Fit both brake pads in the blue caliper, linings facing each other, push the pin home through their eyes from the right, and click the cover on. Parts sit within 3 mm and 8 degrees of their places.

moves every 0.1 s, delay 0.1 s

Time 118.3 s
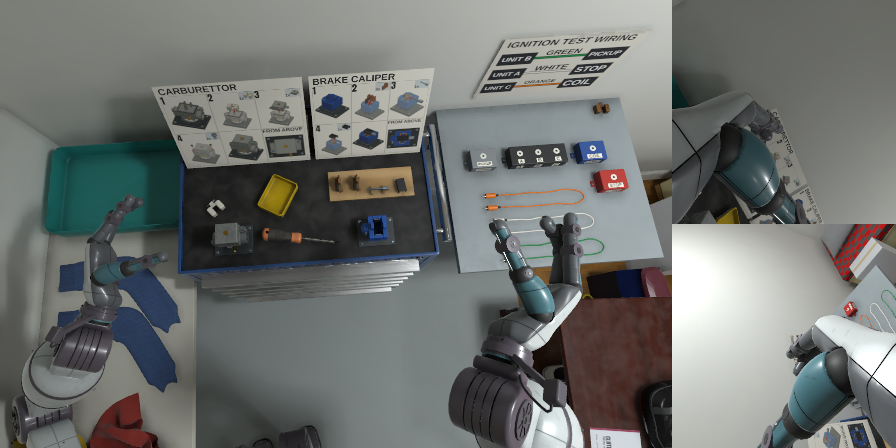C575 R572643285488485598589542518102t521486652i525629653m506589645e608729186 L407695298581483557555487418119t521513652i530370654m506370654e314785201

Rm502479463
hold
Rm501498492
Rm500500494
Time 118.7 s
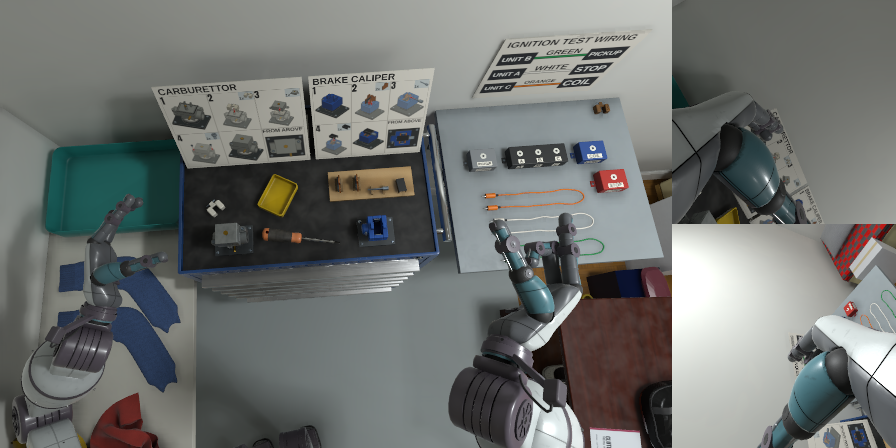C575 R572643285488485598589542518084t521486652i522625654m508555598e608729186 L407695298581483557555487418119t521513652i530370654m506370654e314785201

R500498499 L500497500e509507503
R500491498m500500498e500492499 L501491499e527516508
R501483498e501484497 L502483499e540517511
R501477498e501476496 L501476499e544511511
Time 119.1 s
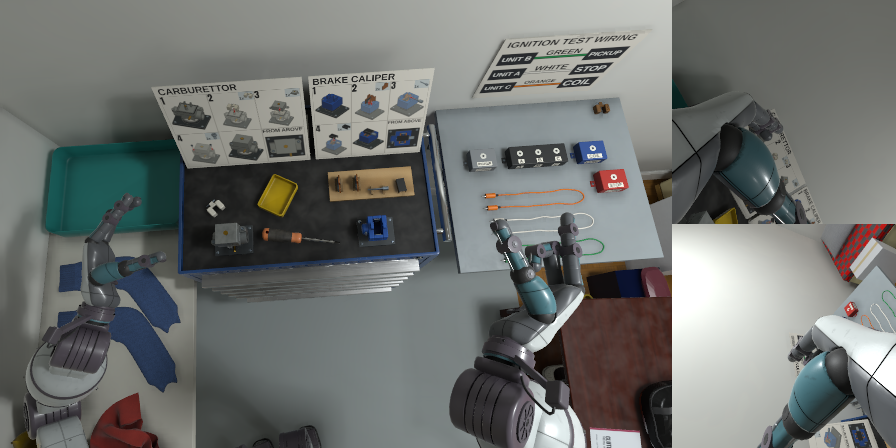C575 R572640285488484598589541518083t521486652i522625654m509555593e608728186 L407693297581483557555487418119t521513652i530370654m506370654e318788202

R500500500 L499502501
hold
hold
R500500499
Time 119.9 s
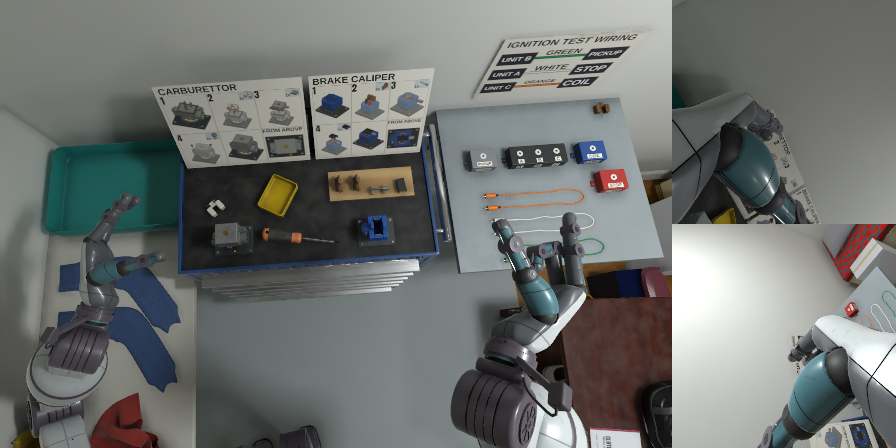C575 R572640285488485598589542518083t521486652i522625654m509554593e608727186 L407691298580483557555487418119t521514652i530370654m506370654e320788203

L501440499e502452527
L501439500e503450525
L500441500e505451523
L499442500e506452520
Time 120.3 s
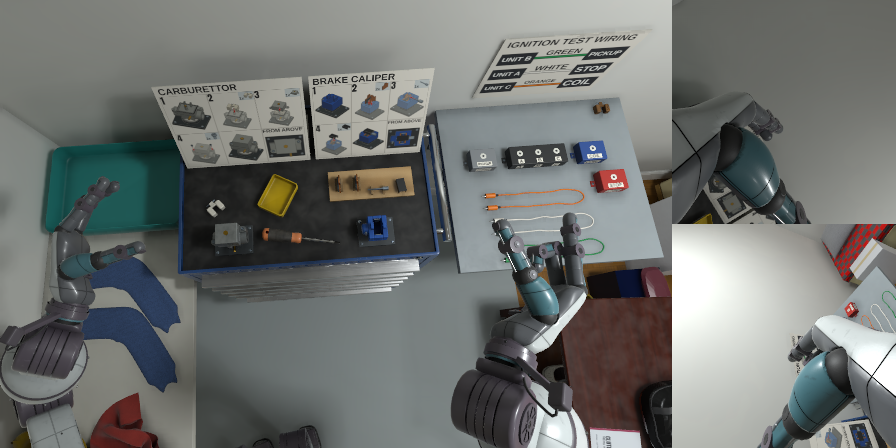C575 R572640285488485598589542518083t521486652i522625654m509554593e608727186 L408667297581483557555487418119t521514652i530370654m506370654e321771213

L499448500e507456517
L500453500e507461514
L500465500e506471510
L500476500e504480506
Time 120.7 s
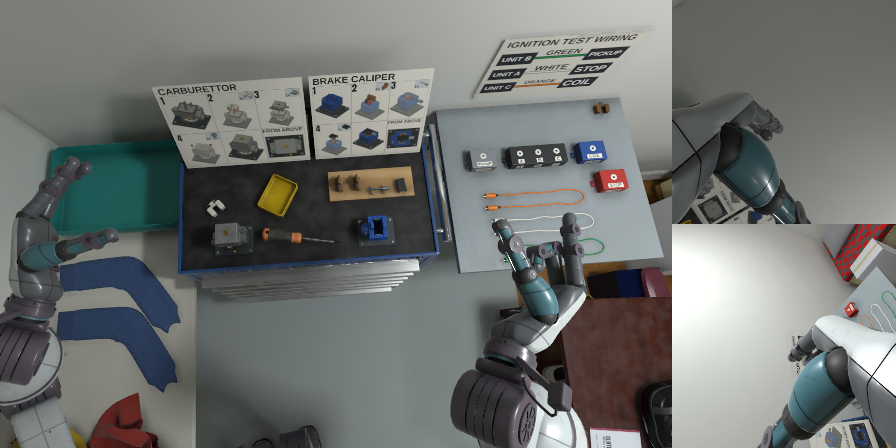C575 R572640285488485598589542518083t521486652i522625654m509554593e608727186 L408647297581483556555487417119t521514652i530370654m506370654e324753220

L499488500
hold
hold
hold
R500499500 L501500500
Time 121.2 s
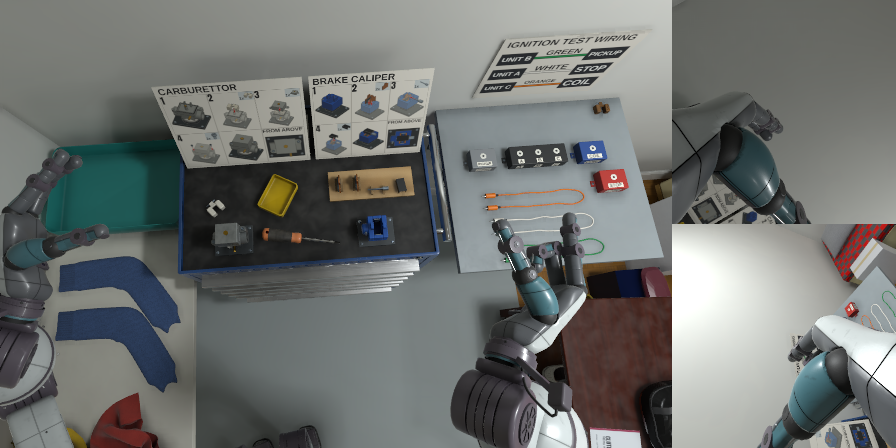C575 R572640285488485598589541518083t521486652i522625654m509554593e608727186 L407642297581483557555487418119t521514652i530370654m506370654e325748222

R501495499e500496499 L501495499e515505507
R501487498501500500500e501488498 L501486498e529505513
R501479498e501480496 L501478498501500500500e536499514
R501474498e501473495 L502472498e535492513
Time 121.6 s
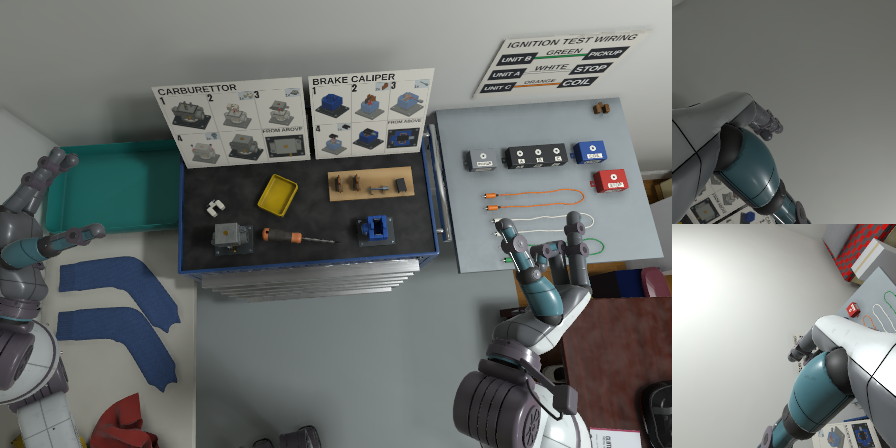C575 R572636284488484598589541518083t521486652i522625654m509554593e608725185 L408639297581483557555487418119t521514652i530370654m506370654e331749225

R500472498e501471495 L501472499e532487511
R500473499e501471495 L500474500e527485508
R499476501e501473495 L500476500e524484506
R500479500e501476495 L500479501e521486504
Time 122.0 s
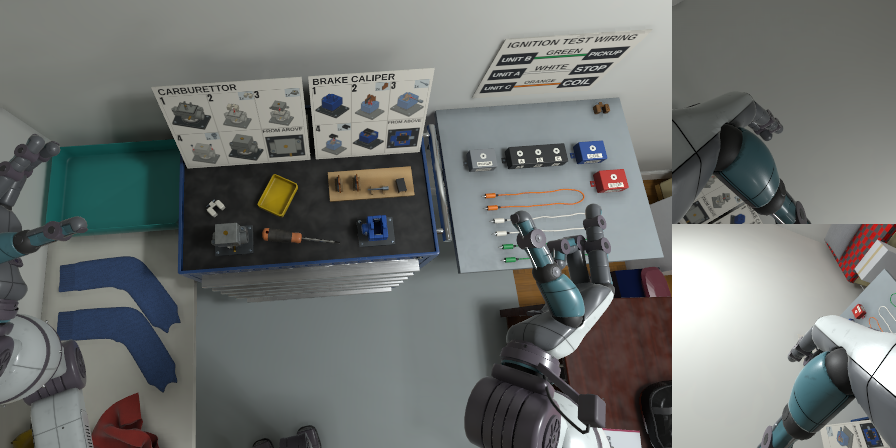C575 R572625284488484598589541518083t521486652i522625654m509554593e608713183 L408627296581483556555488417119t521514652i530370654m506370654e343744229

R500480500e501476495 L501479501e520485503
R500477500e501474495 L501477501e522484503
R500477501e501473495 L500478501e525485504
R500482502e501477496 L499483501e526488503
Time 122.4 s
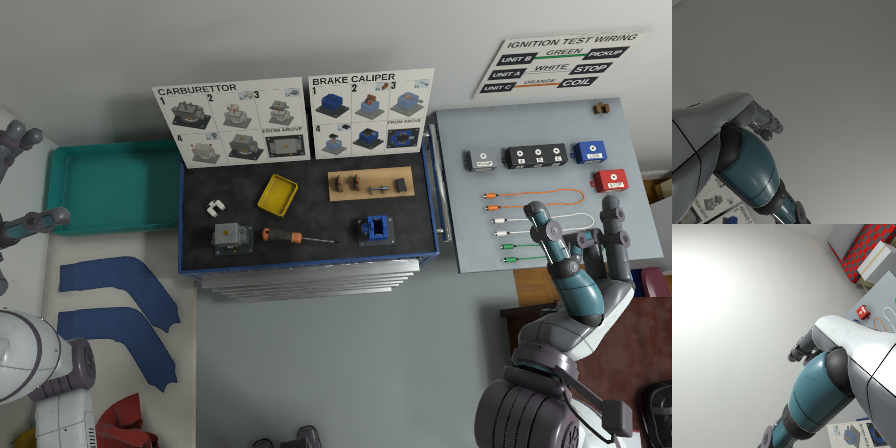C575 R572616284488484598589541518083t521486652i522625654m509554593e609703181 L408618297581483556555488417119t521514652i530370654m506370654e352737230

R500490502e501485497 L500492502499500500500e526495502
R499498502499500500500e501494499 L500498503e521500503
Re500499500 Le512502502
hold
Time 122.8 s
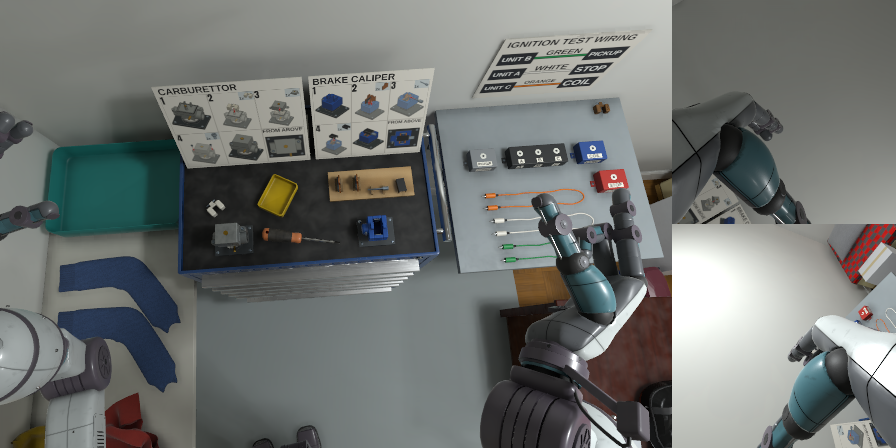C575 R572613284488485598589541518083t521486652i522625654m509554593e609696180 L408615297581483556555487417119t521514652i530370654m506370654e362735231

hold
hold
R500499500
R499500502501499501500
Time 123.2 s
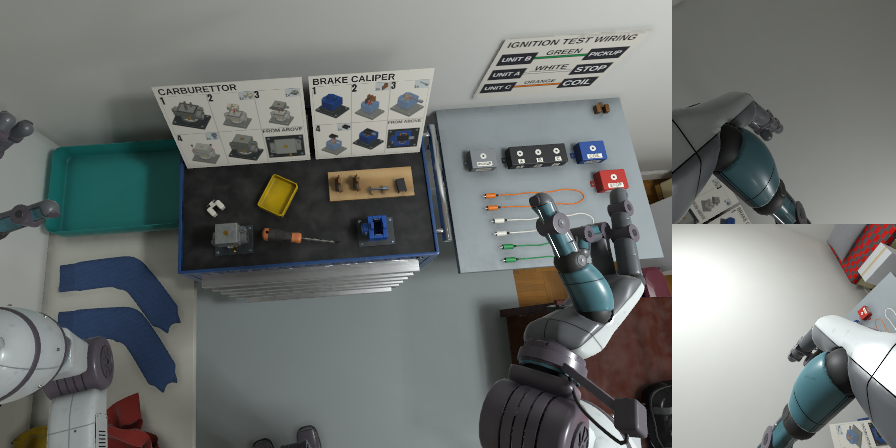C575 R572613284488485598589541518083t521486652i522625654m509554593e609696180 L407615297581483557555487418119t521514652i530370654m506370654e363735232

R495502505501498502500
R489503508501496503500
R484505511502493505500
R479507514503491508500
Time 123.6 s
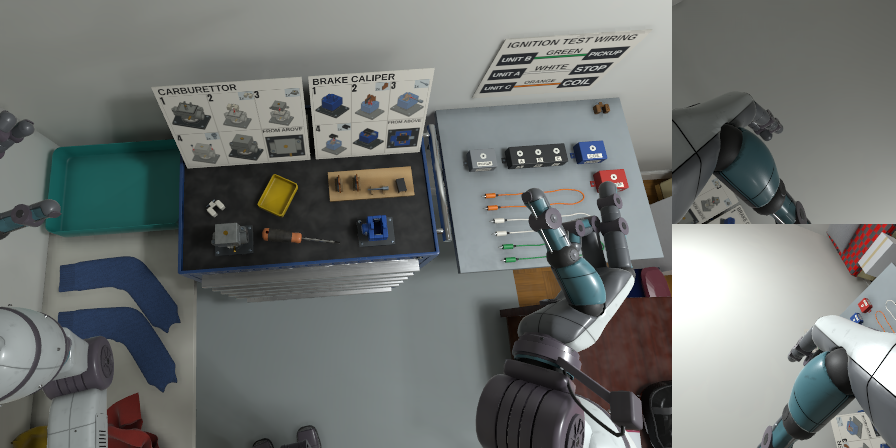C575 R569614287484483597587544522083t521486652i522625654m509554593e609696180 L408615297581483557555487418119t521514652i530370654m506370654e363735232

R475510517503489510500
R470512519502488512500
R465515520502486515500
R460517520501484519500
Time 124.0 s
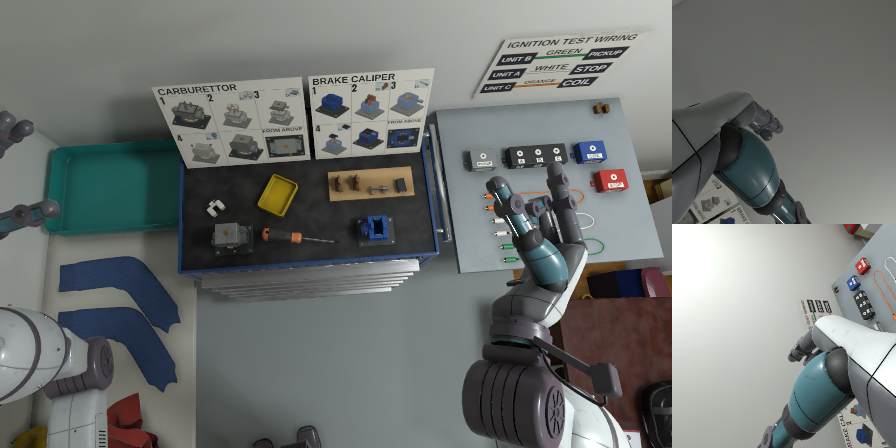C575 R557618294473476593575556536083t521486652i522625654m509554593e609695181 L408615297581483557555487418119t521514652i530370654m506370654e363735232

R457520520500482522500
R454522520499482525500
R452525519497481528500
R449527516495480531500e498504507
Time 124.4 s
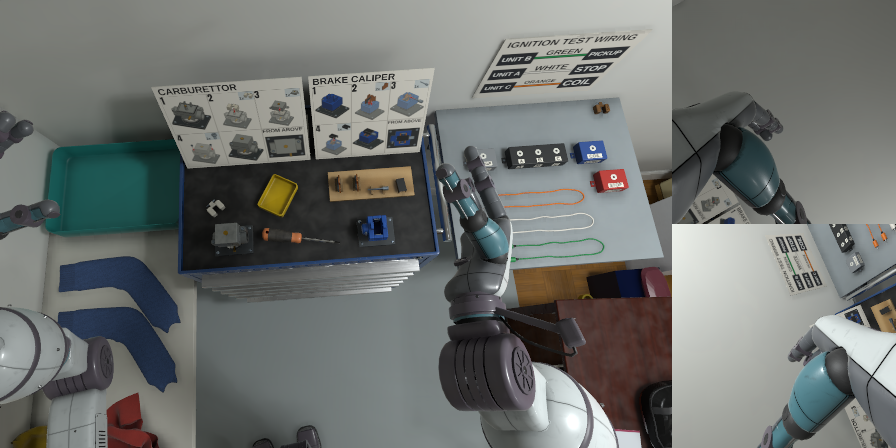C575 R539626302462465586543575550083t521486652i522625654m509554593e609694181 L408615297581483557555487418119t521514652i530370654m506370654e363735232

R449529514492480534500
R447532512489480539500
R448531509486480541500
R451531505483481542500
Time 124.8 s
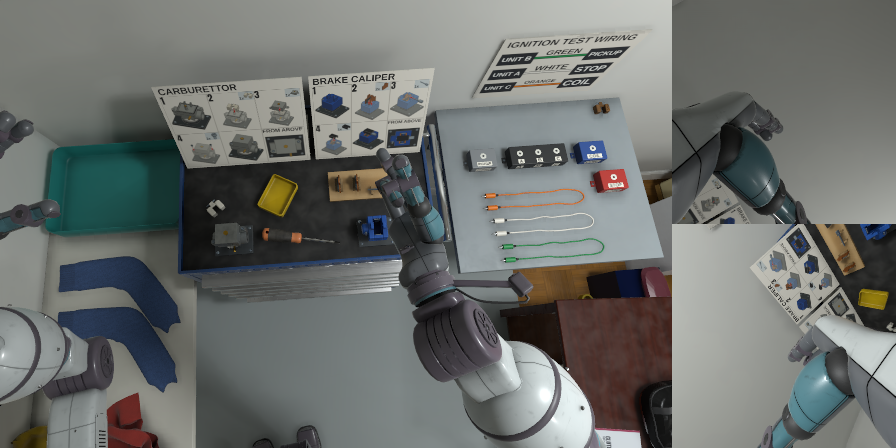C575 R518637307461455580488589544083t521486652i522625654m509554593e608694184 L408615297581483557555487418119t521514652i530370654m506370654e363735232

R454530503480481544500
R457529502477482545500e498504507
R461527502475484546500
R465527502473485547500
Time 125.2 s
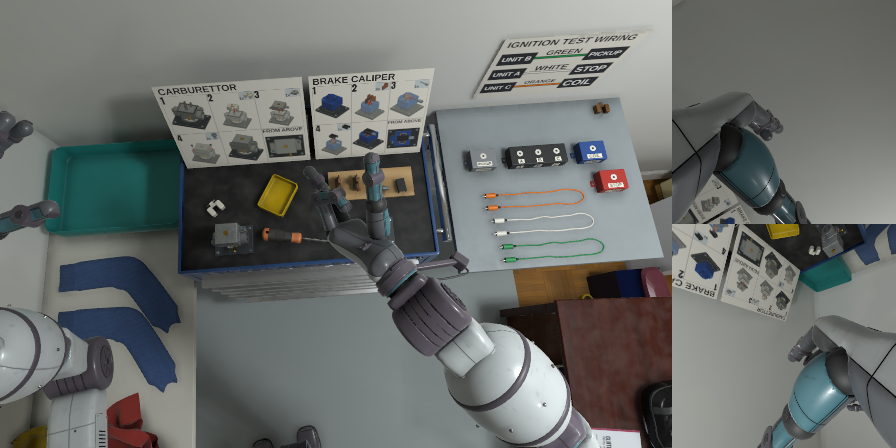C575 R500649309471457585429569510083t521486652i522625654m509554593e607694186 L408615297581483557555487418119t521514652i530370654m506370654e363735232

R470524501471486548500
R475523501470487548500e498503508
R480520502470489547500e499504507
R485520504470490547500
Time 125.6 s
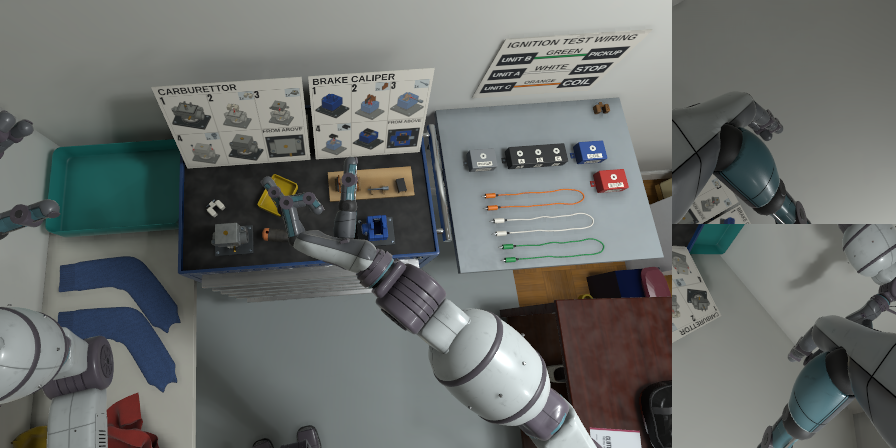C575 R489660310478478595403506478083t521486652i522625654m509554593e606694188 L408615297581483557555487418119t521514652i530370654m506370654e363735232

R489518505470491546500
R494519507471492545500
R500519510472494544500
R506520512474496543500
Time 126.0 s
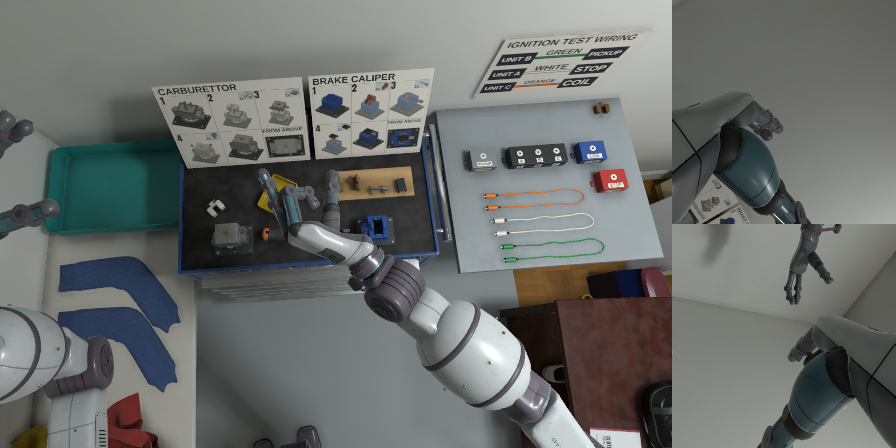C575 R485669313473504596424438481083t521486652i522625654m509554593e605695191 L408615297581483557555487418119t521514652i530370654m506370654e363735232

R510521514476498541500
R514522515478499538500
R516523515481501536500
R518523514483502533500
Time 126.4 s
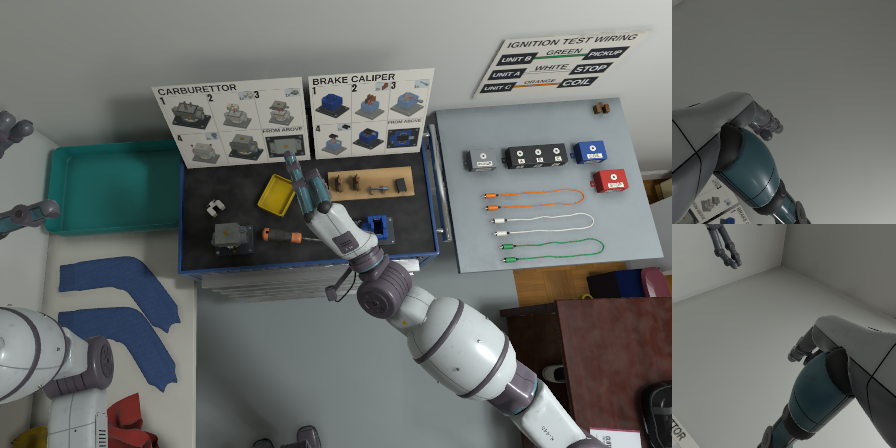C575 R489678319463519591470405507083t521486652i522625654m509554593e604696193 L408615297581483557555487418119t521514652i530370654m506370654e363735232

R518524512484503530500
R518523511486504527500
R518522509489504524500
R517520508491504521500e499505504
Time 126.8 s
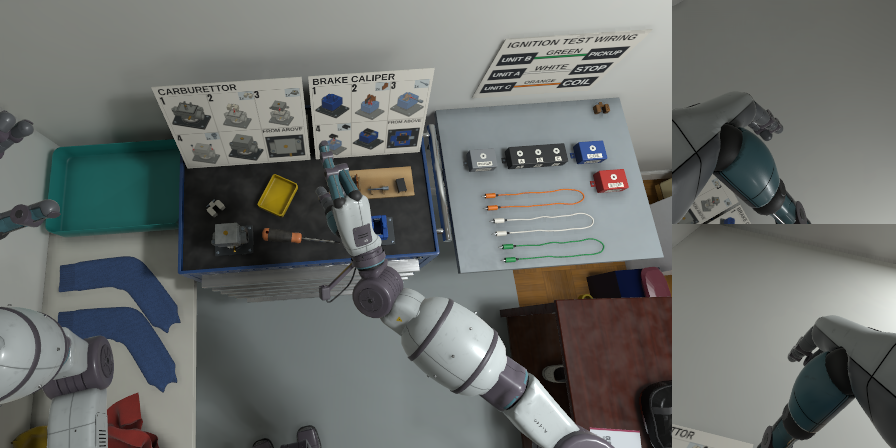C575 R496687323457521588512405529083t521486652i522625654m509554593e604697195 L408615297581483557555487418119t521514652i530370654m506370654e363735232

R515518507492504517500
R512515505493504514500
R509511503495504510500 L500501500
R506508502497503506500
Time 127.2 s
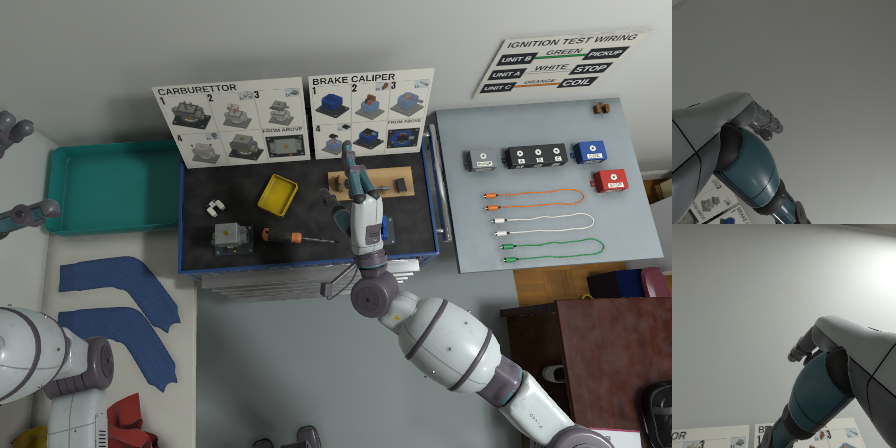C575 R502694326456520588535414537083t521486652i522625654m509554593e604699196 L408615297581483557555487418119t521514652i530370654m506370654e363735232

R503504501499502503500
hold
hold
R500504501497503502500t500501500i499499500
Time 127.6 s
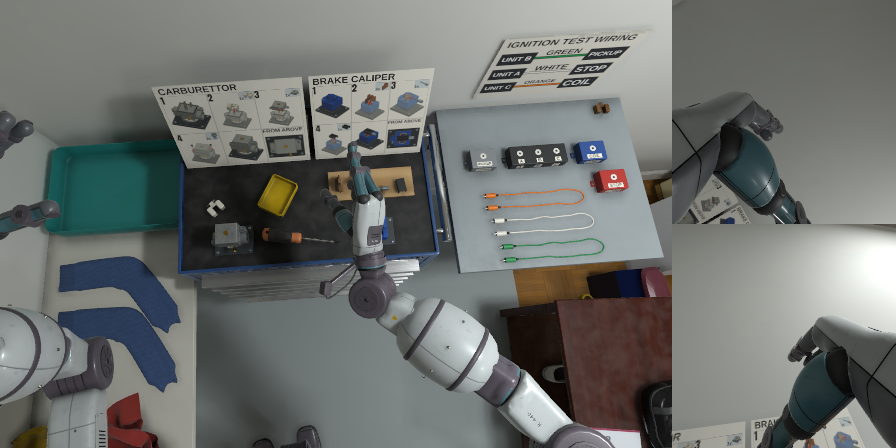C575 R503696326458520588539416538083t521486652i522625654m509554593e603699196 L408615297581483557555487418119t521514652i530370654m506370654e363735232

R499507501494506504500t500504501i499495500
R498511502491509506500t500507501i500493500
R497513502489511508500t500509501i500493499
R498516502488513509500t500511501i500494499
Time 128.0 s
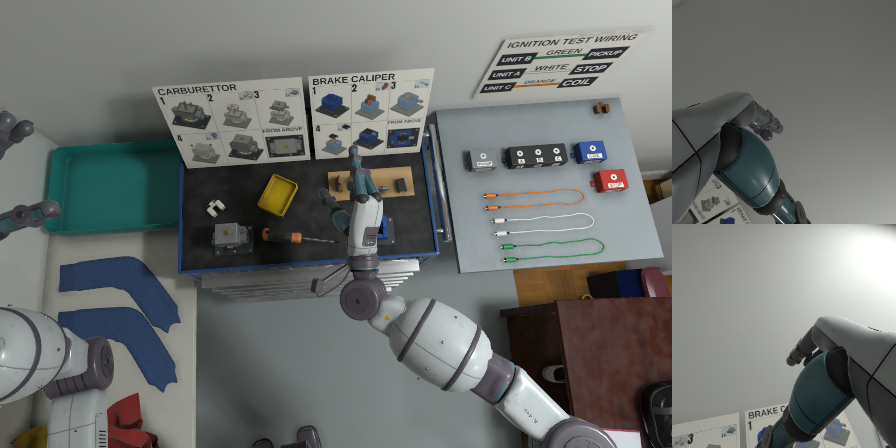C575 R503699327464525590548423541074t522492653i521617656m509554593e602696199 L408615297581483557555487418119t521514652i530370654m506370654e363735232

R498516502487514508500t500511500i500493499
R498516502487514508500t500511500i500492500
R497515503487514509500t500511500i500490500
R498515503487514509500t500511500i500489500
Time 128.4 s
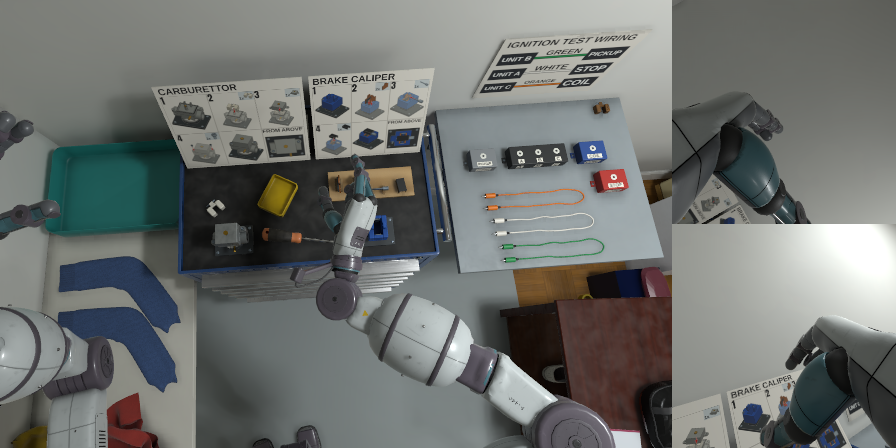C575 R504706327476537590565437543055t522505653i521607655m509554593e596688208 L408615297581483557555487418119t521514652i530370654m506370654e363735232

R498515503487514508500t500511500i500489500
R498515503487514508500t500510500i501489500
R498515503487514509500t500510500i501489500
R499515504486514509500t500509500i501489500
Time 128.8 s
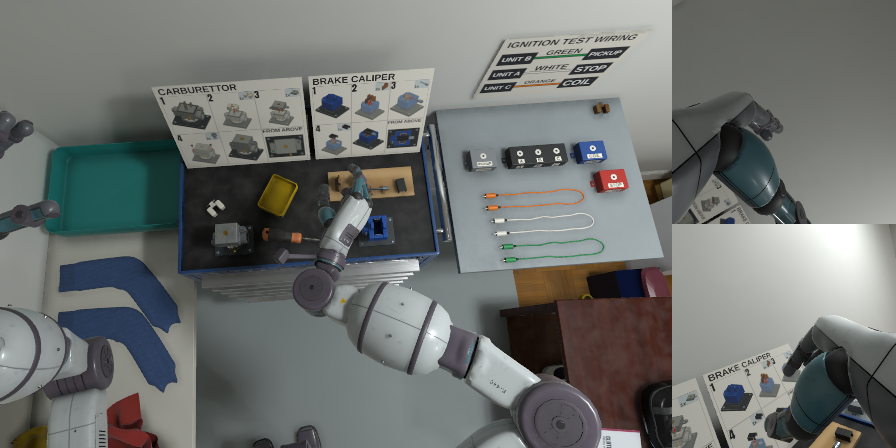C575 R503713328487550586580454539035t522518653i522594655m509554593e587680217 L408615297581483557555487418119t521514652i530370654m506370654e363735232

R499515504486514509500t500509500i500495500
R499515504487514508500t500510500i500495500
R498515504487514508500t500505499i501492499m500500499
R498516504487513509500t500499500i500499500m500500501
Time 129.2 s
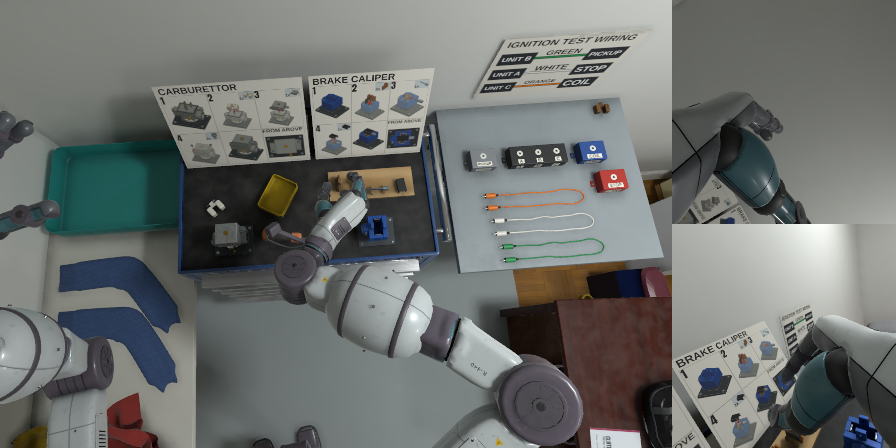C575 R504720330496563577591471529020t522530654i522585655m509554593e579675225 L408615297581483557555487418119t521514652i530370654m506370654e363735232

R499517505487513509500t500501500i500501500
R501518505487514509500t500504499i500497499m499500500
R500518505487513509500t501514497i502486497m500500497
R500520506487513509500t500502500i500501500m500500499
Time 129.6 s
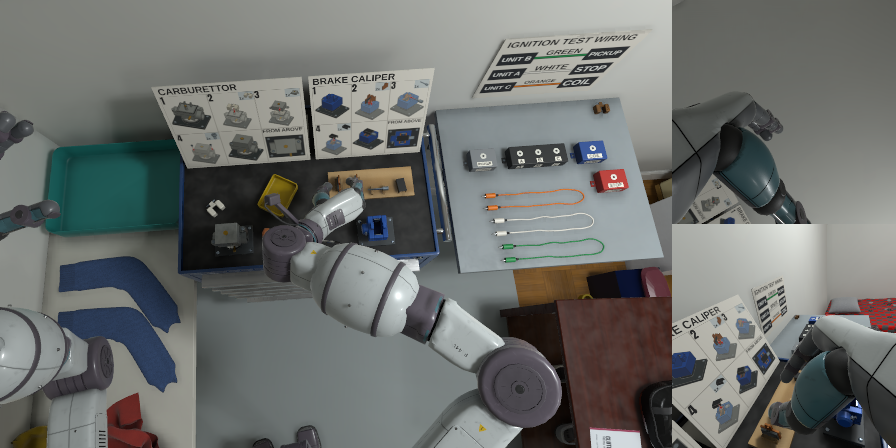C575 R504728331500576565598487515015t522532653i523581654m508554593e571673231 L408615297581483557555487418119t521514652i530370654m506370654e363735232

R500523507487513508500t500504500i500498500m500500499e484507516
R500529508489511507500t499494502i498509502m500500502
R500534510492508505500i499505501
R500531509496504503500
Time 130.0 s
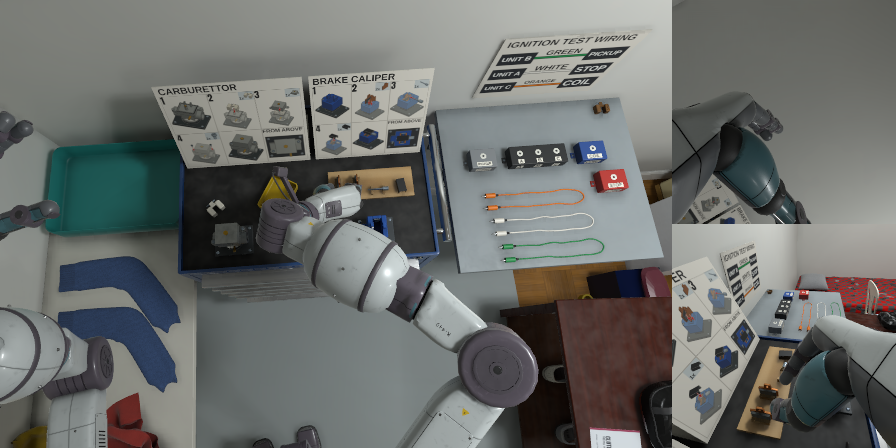C575 R504739333501586552600499499012t522535653i523581654m509554592e565675238 L407615297581483557555487418119t521514652i530370654m506370654e363735232

R500523507
R501511503
hold
R500500499500500500500
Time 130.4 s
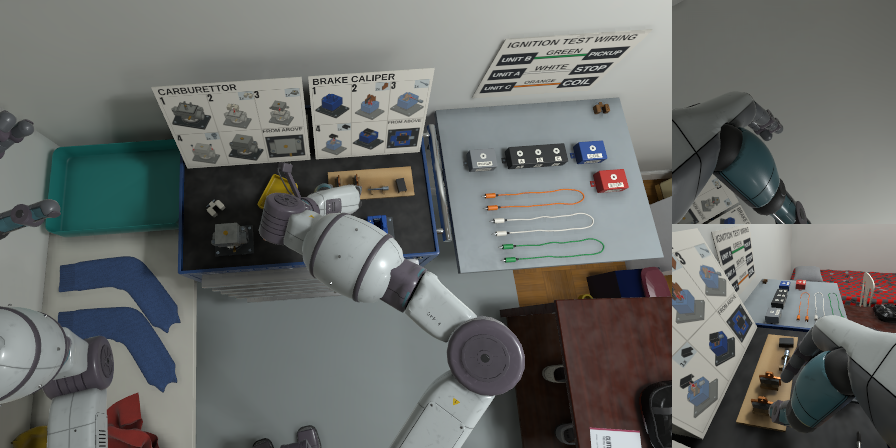C575 R504747336501587550600501497016t521532654i523584655m509554593e562678241 L408615297581483557555487418119t521514652i530370654m506370654e363735232

hold
hold
hold
R502508508t500506500i500496500
R503515516t500507500i500495500
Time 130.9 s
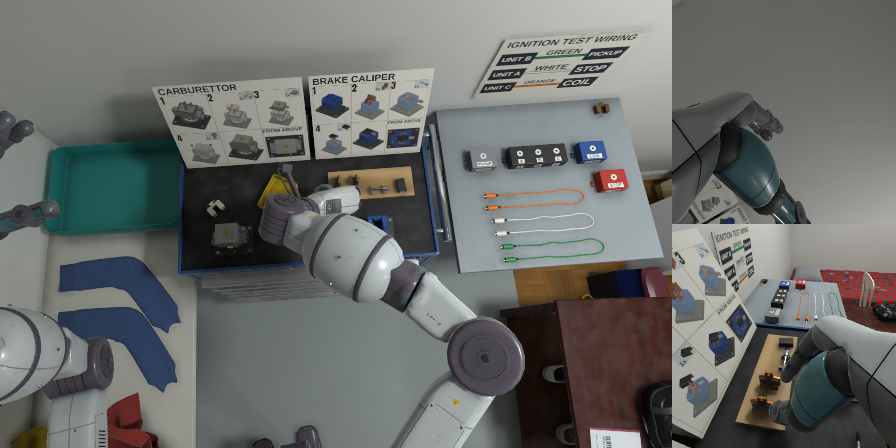C575 R504747336501587550600501497016t521532654i523584655m509554593e562678241 L408615297581483557555487418119t521514652i530370654m506370654e363735232

R504518518t500507500i500495500
R502515515t500506500i501495500
R502512510t500505500i501495500
R501508506t500505500i501495500
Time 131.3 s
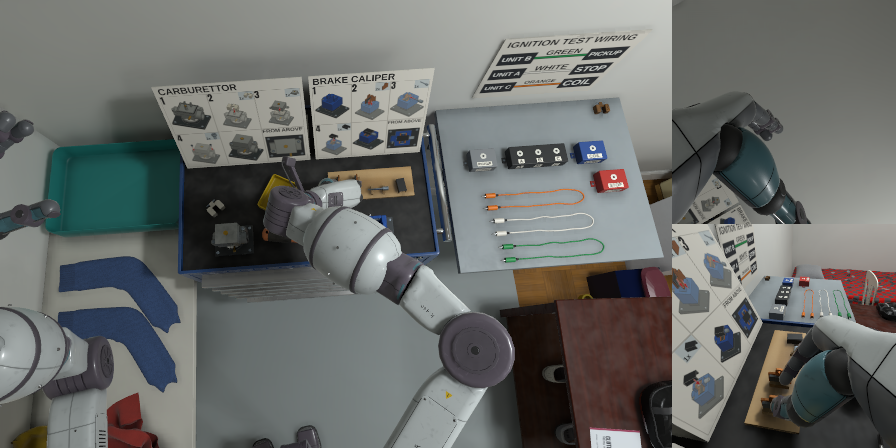C575 R505753342501587549600501497006t521540654i523578655m509554593e559681243 L408615298581483557555487418119t521514652i530370654m506370654e363735232

R501505504t500505500i500495500
R500504503t500505500i500495500
Rt500505500i500495500
Rt500506500i501494500
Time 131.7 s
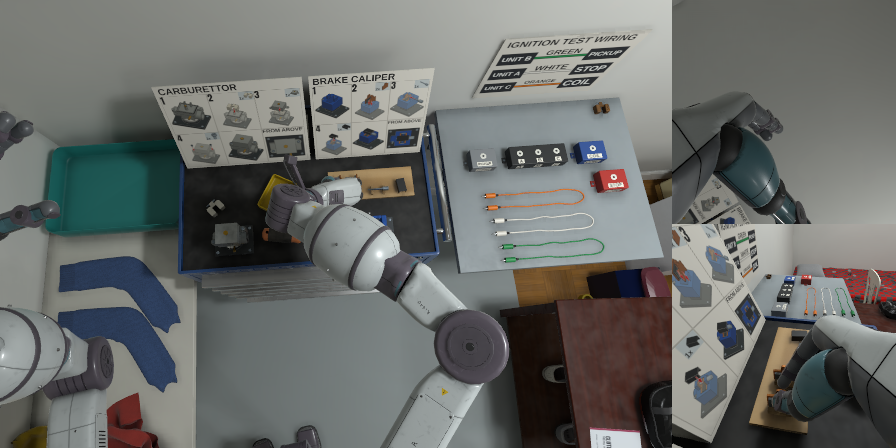C575 R506756344501587550600501497000t521546654i524572655m509554593e558682244 L408615297581483557555487418119t521514652i530370654m506370654e363735232

Ri501494500
Rt500503499i500497499
Rt501506497i501494497m500500497
Rt501510496i502491496m500499496
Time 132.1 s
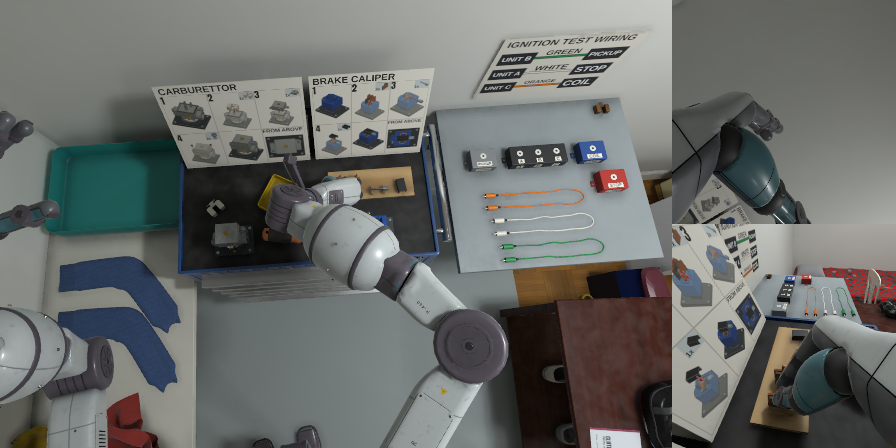C575 R505756344501587550600501497000t521549654i524569656m509554593e558682244 L408615297581483557555487418119t521514652i530370654m506370654e363735232

hold
R500500500t501511497i502490497m500500496
Ri501490497m500500496
Rm500500496
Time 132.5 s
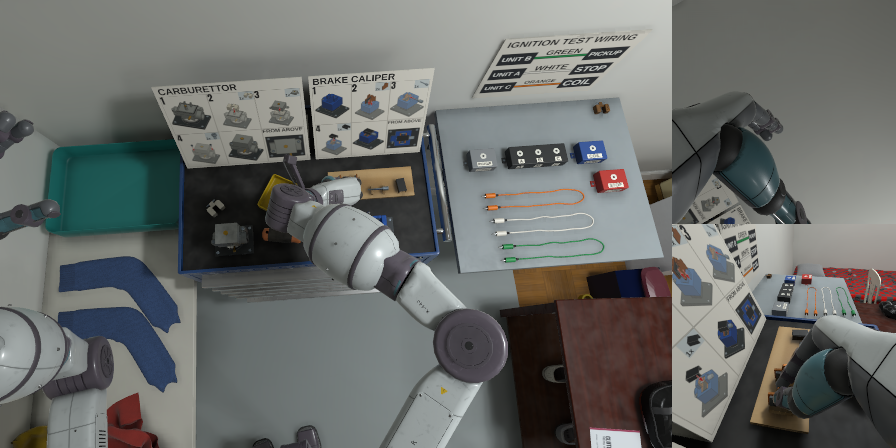C575 R505756344501587550600501497000t522550653i525568655m509553589e558682244 L408615297581483557555487418119t521514652i530370654m506370654e363735232

Rm500500496
R500499500
R500496500m500500496
R500490500500499500500
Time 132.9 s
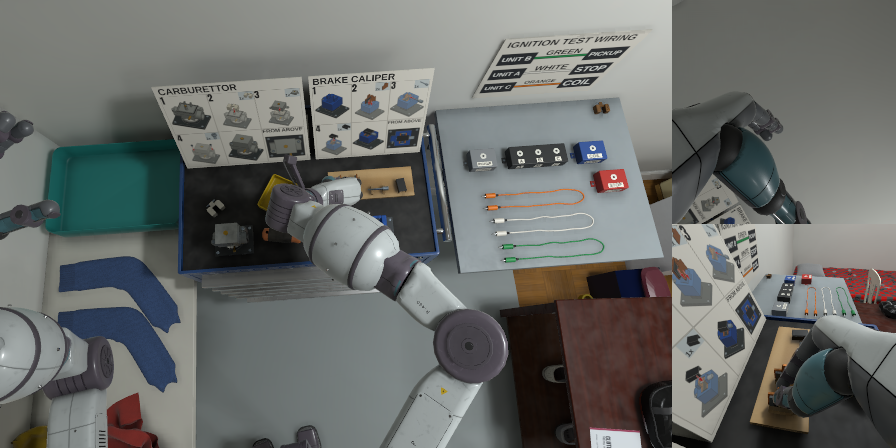C575 R505756344501587550600501497000t521550653i524568655m509554584e558682244 L408615297581483557555487418119t521514652i530370654m506370654e363735232

R501484500500497500500m500501497
R502482499500493500500
R503484498499489499500e517499488
R504487497499484499500t502507498i501493498m500501498e523502484
